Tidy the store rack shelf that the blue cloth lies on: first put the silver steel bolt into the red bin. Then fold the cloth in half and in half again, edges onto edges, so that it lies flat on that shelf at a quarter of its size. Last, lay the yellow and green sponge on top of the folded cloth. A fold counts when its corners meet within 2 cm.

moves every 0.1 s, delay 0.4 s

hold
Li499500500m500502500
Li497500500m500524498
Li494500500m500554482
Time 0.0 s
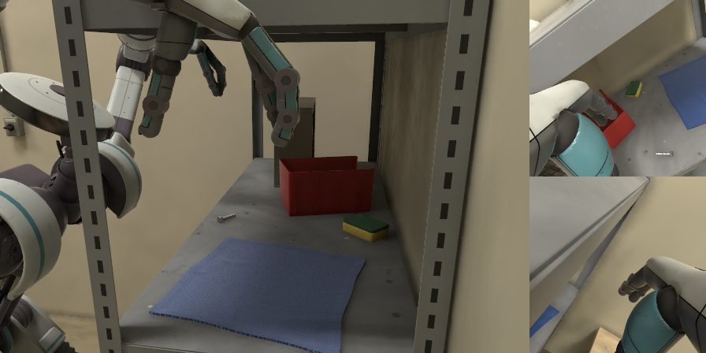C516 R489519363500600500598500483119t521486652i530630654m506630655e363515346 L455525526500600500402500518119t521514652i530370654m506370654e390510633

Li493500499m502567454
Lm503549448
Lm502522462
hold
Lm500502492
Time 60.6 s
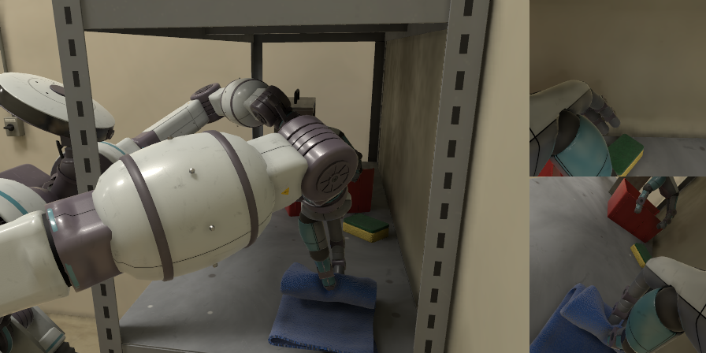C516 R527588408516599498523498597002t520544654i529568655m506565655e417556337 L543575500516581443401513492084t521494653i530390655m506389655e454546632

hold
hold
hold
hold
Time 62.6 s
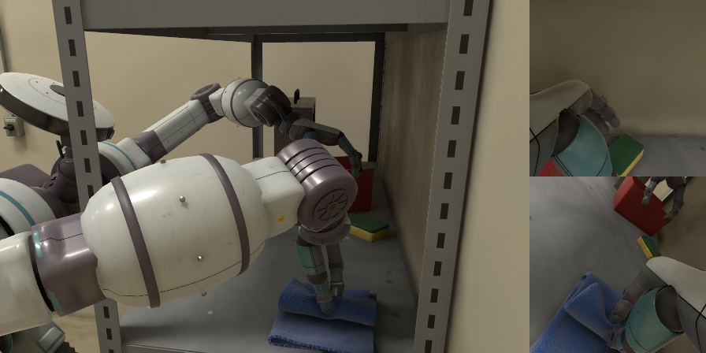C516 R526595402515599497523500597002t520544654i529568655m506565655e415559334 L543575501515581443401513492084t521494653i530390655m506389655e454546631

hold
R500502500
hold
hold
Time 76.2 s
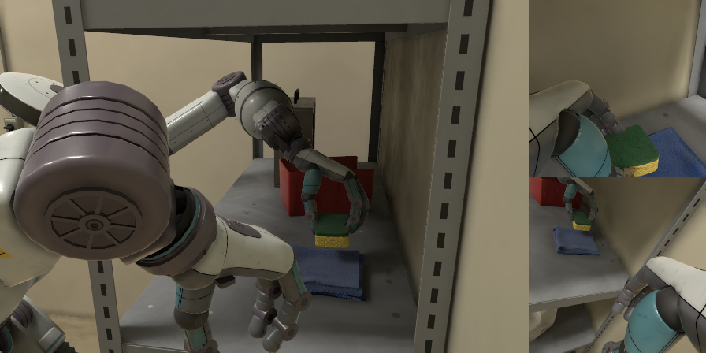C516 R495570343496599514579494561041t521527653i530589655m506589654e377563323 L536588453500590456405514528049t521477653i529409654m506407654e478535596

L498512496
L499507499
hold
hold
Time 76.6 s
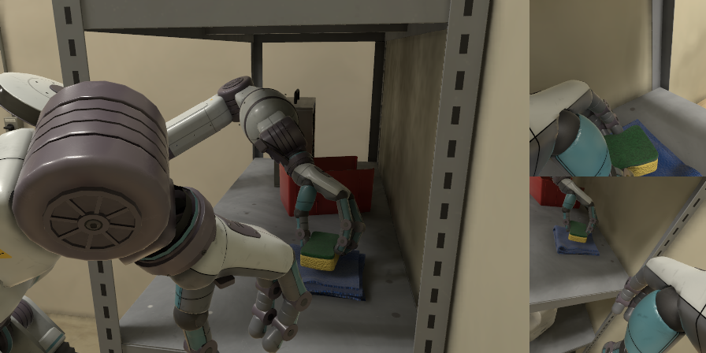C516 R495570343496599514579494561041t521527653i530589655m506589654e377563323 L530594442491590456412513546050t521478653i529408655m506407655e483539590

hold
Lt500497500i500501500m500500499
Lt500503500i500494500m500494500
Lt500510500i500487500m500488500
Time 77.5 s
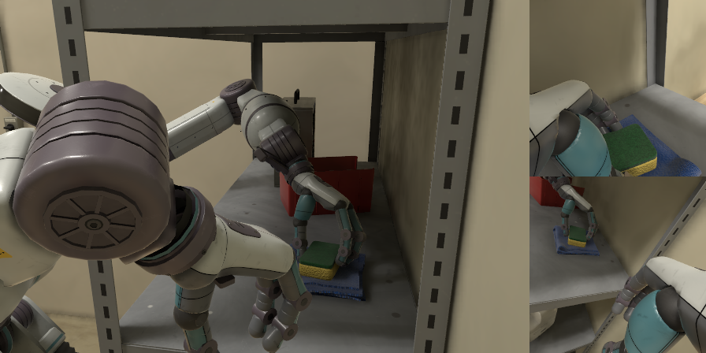C516 R495570343496599514579494561041t521527653i530589655m506589654e377563323 L530597441490589456413514547065t521485654i530399655m506399655e484540589

L500497500
L500493500e500501501
L499486501500501500500t500499500
L498480502
L492473505499501500500
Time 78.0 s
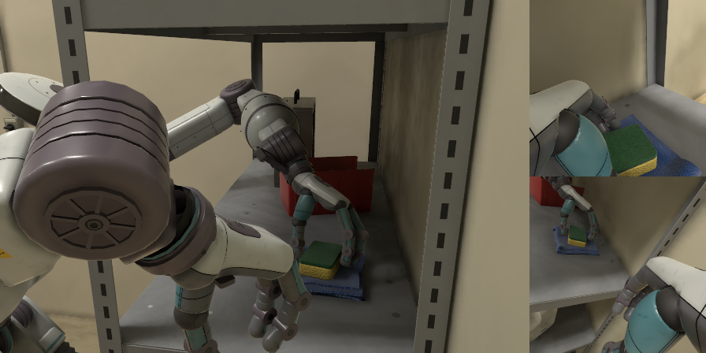C516 R495570343496599514579494561041t521527653i530589655m506589654e377563323 L530597441490589456413514547079t521492654i530392655m505393654e484540589

L484469509498501500500
L475468514496503500500e485496524
L467471519494504500500e483503532
L463477523493504500500e481506536
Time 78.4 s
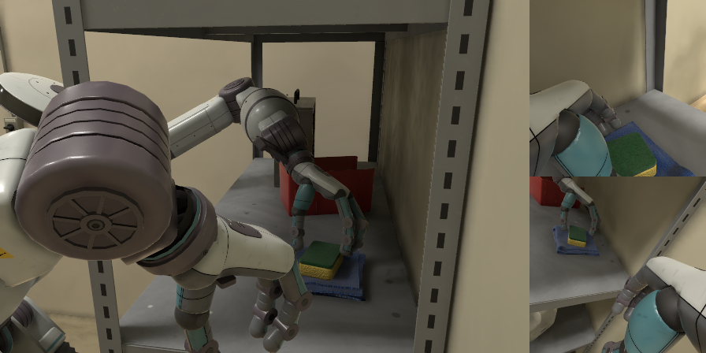C516 R495570343496599514579494561041t521527653i530589655m506589654e377563323 L529591442490589456413514548078t521491654i530392655m505392654e483539590

L462482523493505500500e480508536
L464487521494505500500e482510532
L469490517495504501500e485511527
L476493513496503501500
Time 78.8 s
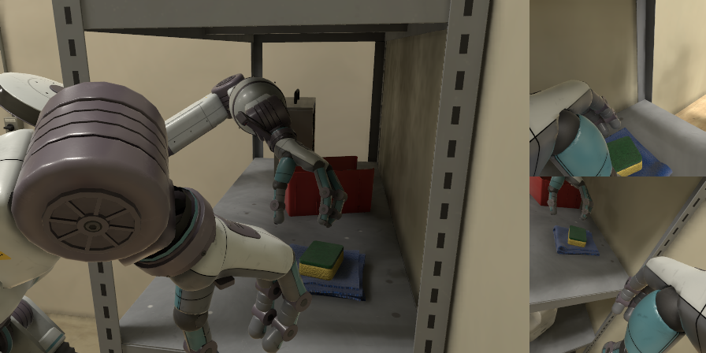C516 R495570343496599514579494561041t521527653i530589655m506589654e377564323 L518578448489586450415517550078t521491654i530392655m505392654e477537599

L482496509497503501500
L489497506
L495499502499501501500
hold
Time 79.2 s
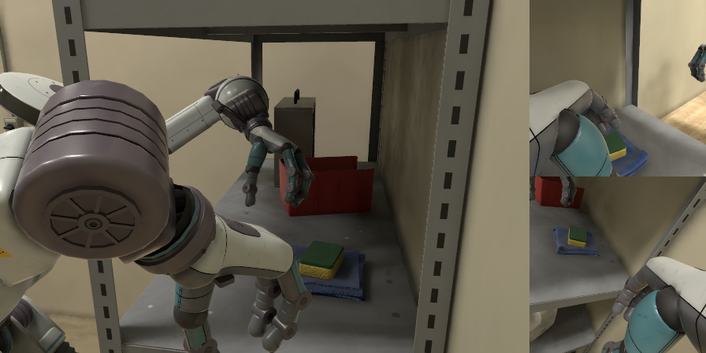C516 R495570343496599514579494561041t521527653i530589655m506589654e377563323 L504572456486582444418522553078t521491654i530392655m505392654e469540613

hold
hold
hold
L500500501
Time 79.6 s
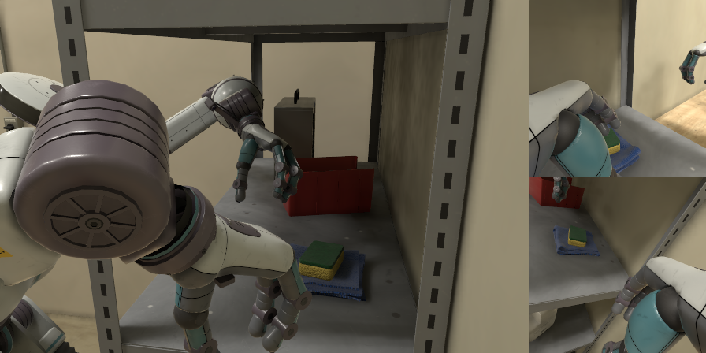C516 R495570343496599514579494561041t521527653i530589655m506589654e377563323 L499571458484580442419523554078t521491654i530392655m505392654e466542618

hold
L500500500
hold
hold
hold
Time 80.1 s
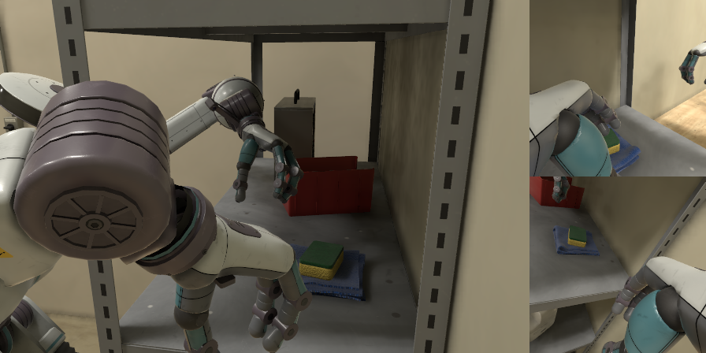C516 R495570343496599514579494561041t521527653i530589655m506589654e377563323 L500571458484580442419523554078t521491654i530392655m505392654e466542618

hold
hold
hold
hold
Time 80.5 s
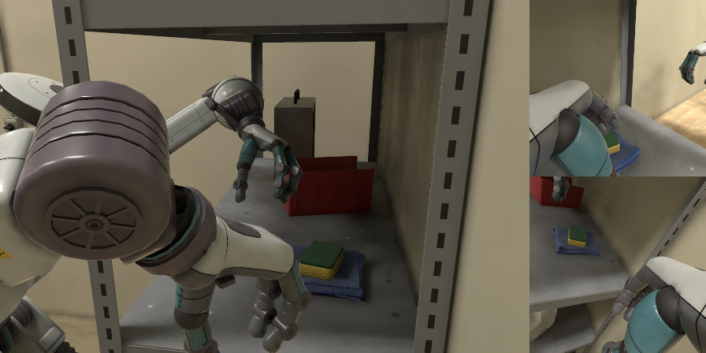C516 R495570343496599514579494561041t521527653i530589655m506589654e377563323 L500571458484580442419523554078t521491654i530392655m505392654e466542618

hold
hold
hold
hold
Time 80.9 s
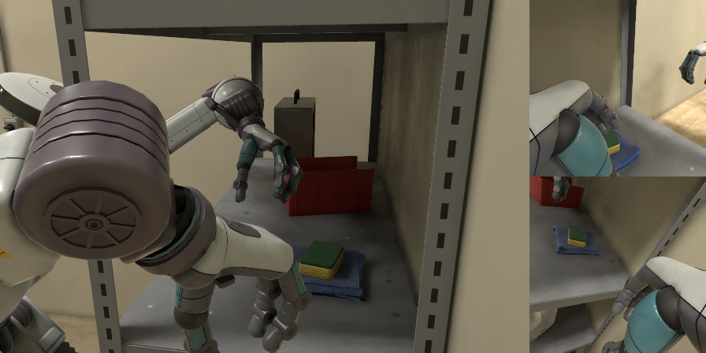C516 R495570343496599514579494561041t521527653i530589655m506589654e377563323 L500571458484580442419523554078t521491654i530392655m505392654e466542618

done
